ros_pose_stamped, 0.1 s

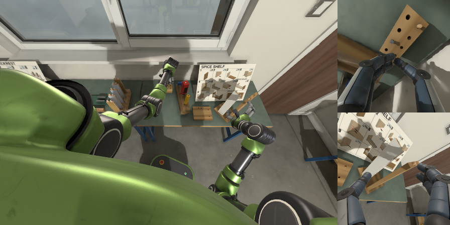R 567 -222 252, 95 1 -32, 26 -61 74, 100, tips 0 -59 146, 12 58 146, -12 57 146. L 731 291 95, 0 -11 -99, 60 79 -9, 0, tips 0 9 145, 12 -6 146, -12 -8 147. Base. Camera 93 26 831, 43 19 -88, 40 -92 0
right_pose: {position: {x: 0.5674, y: -0.2220, z: 0.2520}, orientation: {x: 0.730, y: 0.359, z: 0.524, w: 0.253}}
right_gripper: {position: 0.0996}
right_thumb: {thumb_x: 0.0000, thumb_y: -0.0591, thumb_z: 0.1456}
right_index: {index_x: 0.0115, index_y: 0.0578, index_z: 0.1465}
right_middle: {middle_x: -0.0115, middle_y: 0.0574, middle_z: 0.1463}
left_pose: {position: {x: 0.7312, y: 0.2914, z: 0.0954}, orientation: {x: 0.319, y: 0.946, z: -0.052, w: 0.020}}
left_gripper: {position: 0.0000}
left_thumb: {thumb_x: 0.0000, thumb_y: 0.0094, thumb_z: 0.1454}
left_index: {index_x: 0.0115, index_y: -0.0055, index_z: 0.1457}
left_middle: {middle_x: -0.0115, middle_y: -0.0081, middle_z: 0.1473}
base: {forward: 0.0000, left: 0.0000, turn_left: 0.000}

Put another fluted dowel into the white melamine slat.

right_pose: {position: {x: 0.5675, y: -0.2220, z: 0.2519}, orientation: {x: 0.730, y: 0.359, z: 0.524, w: 0.252}}
right_gripper: {position: 0.1000}
right_thumb: {thumb_x: 0.0000, thumb_y: -0.0593, thumb_z: 0.1455}
right_index: {index_x: 0.0115, index_y: 0.0582, index_z: 0.1464}
right_middle: {middle_x: -0.0115, middle_y: 0.0578, middle_z: 0.1463}
left_pose: {position: {x: 0.7290, y: 0.2912, z: 0.1074}, orientation: {x: 0.322, y: 0.945, z: -0.059, w: 0.019}}
left_thumb: {thumb_x: 0.0000, thumb_y: 0.0069, thumb_z: 0.1444}
left_index: {index_x: 0.0115, index_y: -0.0054, index_z: 0.1454}
left_middle: {middle_x: -0.0115, middle_y: -0.0027, middle_z: 0.1453}
base: {forward: 0.0000, left: 0.0001, turn_left: 0.000}
